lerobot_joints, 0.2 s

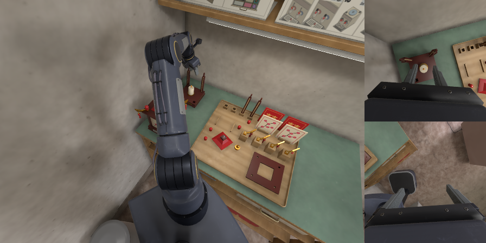R joints 27 1 0 83 -18 87 -27, 343 -463 418, 0 0 -100, 0 -100 0, 110. L joints 63 38 12 56 -3 54 -48, 429 711 217, 38 7 -92, 18 -98 -1, 40. Torso joints 551. Base. Head 62 55. Camera 6 65 794, 27 51 -82, 88 -47 0
{"right_j1.pos": 27.1, "right_j2.pos": 1.0, "right_j3.pos": 0.1, "right_j4.pos": 83.0, "right_j5.pos": -17.9, "right_j6.pos": 86.8, "right_j7.pos": -27.5, "right_grip.pos": 100, "left_j1.pos": 62.7, "left_j2.pos": 38.1, "left_j3.pos": 11.8, "left_j4.pos": 56.3, "left_j5.pos": -2.5, "left_j6.pos": 53.8, "left_j7.pos": -48.4, "left_grip.pos": 36, "t1.pos": 551.0, "forward.pos": 0.0, "left.pos": 0.0, "turn_left.pos": 0.0, "pan.pos": 62.0, "tilt.pos": 55.0}

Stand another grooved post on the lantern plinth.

{"right_j1.pos": 27.1, "right_j2.pos": 1.0, "right_j3.pos": 0.1, "right_j4.pos": 83.0, "right_j5.pos": -17.8, "right_j6.pos": 86.8, "right_j7.pos": -27.5, "right_grip.pos": 100, "left_j1.pos": 60.1, "left_j2.pos": 36.6, "left_j3.pos": 13.6, "left_j4.pos": 60.0, "left_j5.pos": -4.2, "left_j6.pos": 55.6, "left_j7.pos": -53.7, "left_grip.pos": 36, "t1.pos": 551.0, "forward.pos": 0.1, "left.pos": -0.1, "turn_left.pos": 0.0, "pan.pos": 61.9, "tilt.pos": 55.0}
